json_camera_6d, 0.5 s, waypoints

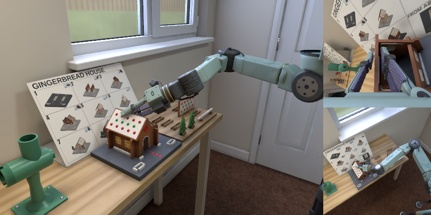R -118 25 807, -88 43 20, 40 44 81, 19. Base. Camera 475, 0 -92 -38
{"arm": {"position": [-0.118, 0.025, 0.807], "rotation": [-0.263, -0.788, 0.556, 0.401, 0.435, 0.806], "gripper": 0.019}, "base": [0.000, 0.000, 0.000]}

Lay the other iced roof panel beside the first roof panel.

{"arm": {"position": [-0.100, 0.014, 0.803], "rotation": [-0.262, -0.788, 0.557, 0.406, 0.433, 0.805], "gripper": 0.026}, "base": [0.000, 0.000, 0.000]}
